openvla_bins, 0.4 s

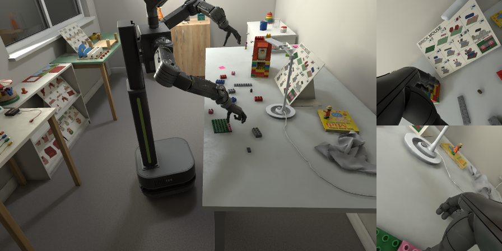R 252 -25 1354, 6 83 55, 99 0 -10, 61, tips 13 2 105, 20 77 106, 5 76 105, -8 34 55, -18 33 50. L 272 -509 1575, 6 83 55, -97 18 -16, 81, tips 13 10 103, 18 -89 104, 3 -90 105, -11 -90 102, -24 -88 86. Base. Camera 1527, -6 -83 -55

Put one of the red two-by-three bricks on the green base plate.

168 87 172 128 128 128 205 128 128 128 128 128 128 128 128 128 128 128 128 128 128 128 128 128 128 128 128 128 255 128 128 128 128 128 128 128 128 128 128 128 128 128 128 128 128 128 128
